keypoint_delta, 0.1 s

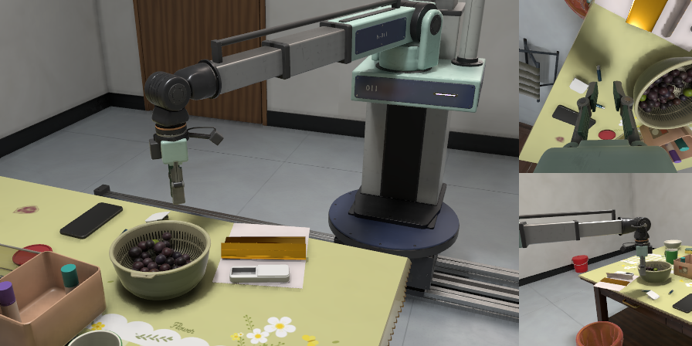R -189 533 1060, 0 100 0, 26 0 -96, 26. Camera 637, -1 42 91, 100 2 0

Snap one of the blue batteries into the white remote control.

R486542513500500502502500503
